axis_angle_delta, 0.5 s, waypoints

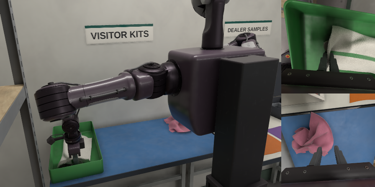R 447 -185 142, 0 0 -100, -100 9 0, 34. L 344 477 38, 16 -1 -99, 98 -7 16, 6. Base. Camera -578 525 628, 88 -36 -30, -38 -92 -3

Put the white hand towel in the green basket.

right position: 0.0 0.0 0.0; rotation: 0.98 0.21 -0.04 0.1
left position: -1.8 0.1 -1.6; rotation: 0.01 0.97 0.25 0.2; gripper: 1.3
base: 0.0 0.0 0.0
